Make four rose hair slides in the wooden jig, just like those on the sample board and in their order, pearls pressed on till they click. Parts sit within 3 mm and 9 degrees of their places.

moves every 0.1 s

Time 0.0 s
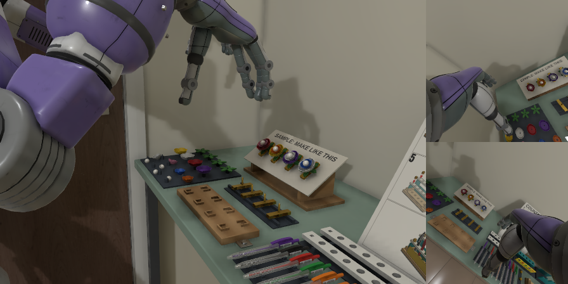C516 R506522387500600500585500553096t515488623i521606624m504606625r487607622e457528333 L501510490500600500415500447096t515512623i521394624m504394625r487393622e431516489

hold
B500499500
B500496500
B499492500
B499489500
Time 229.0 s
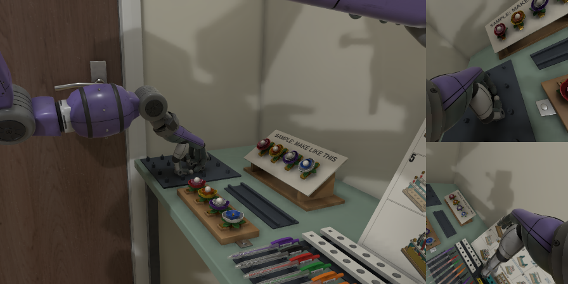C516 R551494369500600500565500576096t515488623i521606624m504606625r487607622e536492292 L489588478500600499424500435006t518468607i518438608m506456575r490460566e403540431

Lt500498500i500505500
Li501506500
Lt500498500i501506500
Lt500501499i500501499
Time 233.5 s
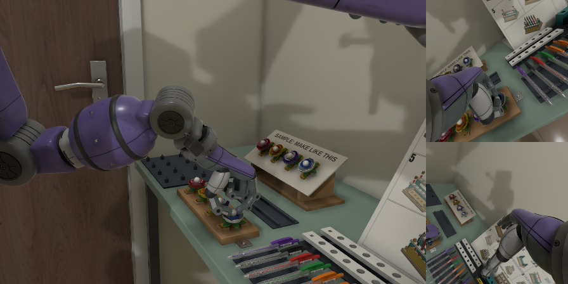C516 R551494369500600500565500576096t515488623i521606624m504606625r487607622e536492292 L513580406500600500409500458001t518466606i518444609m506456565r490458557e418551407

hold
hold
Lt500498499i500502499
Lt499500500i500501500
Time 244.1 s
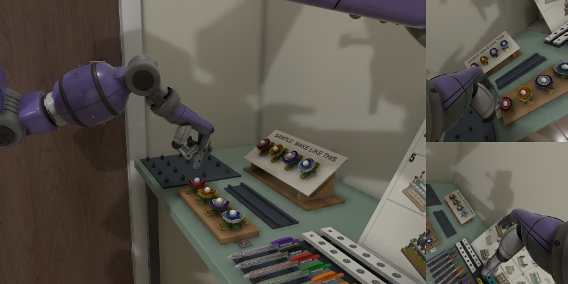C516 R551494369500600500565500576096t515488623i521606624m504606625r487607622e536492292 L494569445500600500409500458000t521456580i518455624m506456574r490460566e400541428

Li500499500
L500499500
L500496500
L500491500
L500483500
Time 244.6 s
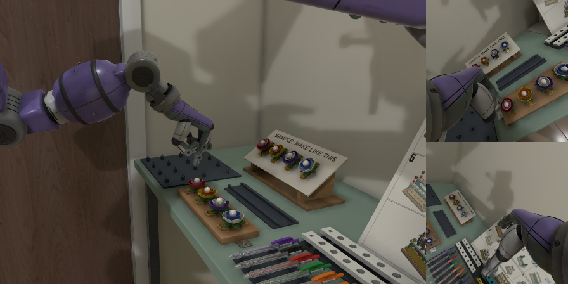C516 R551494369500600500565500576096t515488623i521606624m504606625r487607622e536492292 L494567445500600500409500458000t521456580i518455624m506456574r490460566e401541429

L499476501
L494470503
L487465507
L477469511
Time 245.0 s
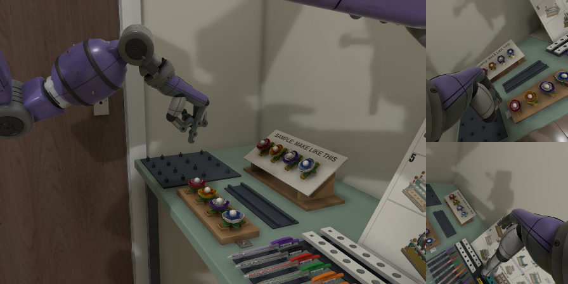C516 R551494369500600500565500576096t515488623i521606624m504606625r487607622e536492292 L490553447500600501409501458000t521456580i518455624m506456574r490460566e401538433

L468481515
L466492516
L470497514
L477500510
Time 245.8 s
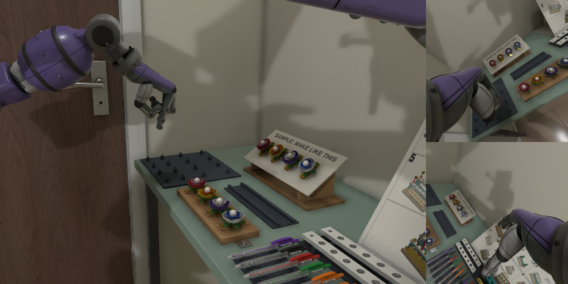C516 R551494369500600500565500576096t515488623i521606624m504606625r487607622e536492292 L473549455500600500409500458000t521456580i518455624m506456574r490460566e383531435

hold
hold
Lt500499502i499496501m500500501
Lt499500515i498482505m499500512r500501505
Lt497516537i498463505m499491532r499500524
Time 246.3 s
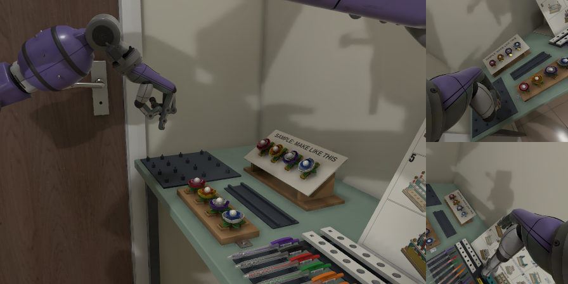C516 R551494369500600500565500576096t515488623i521606624m504606625r487607622e536492292 L473549455500600500409500458000t520456591i517445627m505457583r490461570e383531435

Lt495545540i502449500m498462545r497474550
Lt495554524m499441535r497446549
Lt498537506m499450516r498437526
Lt499516498i503486497m500474502r500460504
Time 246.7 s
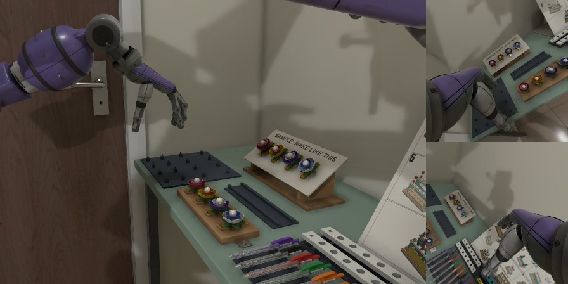C516 R551494369500600500565500576096t515488623i521606624m504606625r487607622e536492292 L473549455500600500409500458093t515509624i519404627m504398626r487403624e384531435

Lm500492499r500483497
hold
Lt500501500
hold
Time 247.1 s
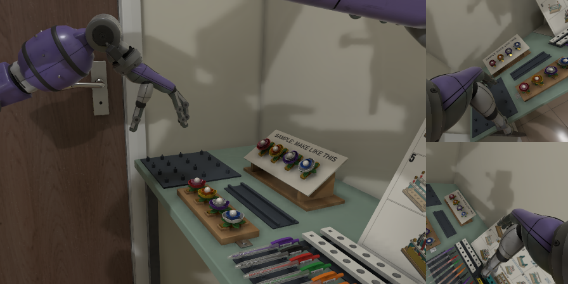C516 R551494369500600500565500576096t515488623i521606624m504606625r487607622e536492292 L473549455500600500409500458096t515512623i521396625m504394625r487394621e384531435

hold
hold
hold
hold
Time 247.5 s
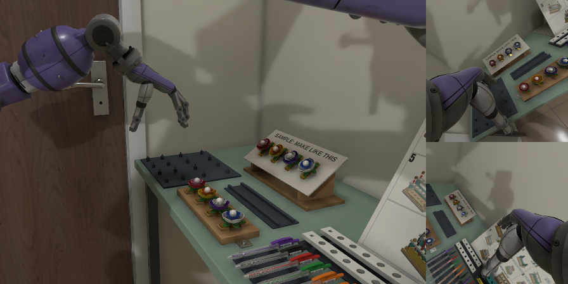C516 R551494369500600500565500576096t515488623i521606624m504606625r487607622e536492292 L473549455500600500409500458096t515512623i521396625m504394625r487394621e384531435

hold
hold
hold
hold
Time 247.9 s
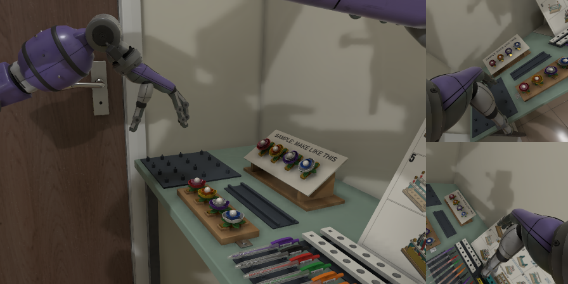C516 R551494369500600500565500576096t515488623i521606624m504606625r487607622e536492292 L473549455500600500409500458096t515512623i521396625m504394625r487394621e384531435

done
